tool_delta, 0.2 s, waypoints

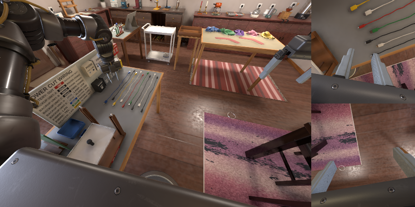R 450 223 308, 0 100 -1, -98 0 21, 110. L -259 414 541, -1 100 -1, 81 1 59, 34. Base. Head 12 50. Camera 1453, 0 77 64, 100 0 0

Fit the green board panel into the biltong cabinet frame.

R505500498500499500500 L497497497500500500499 B506500501
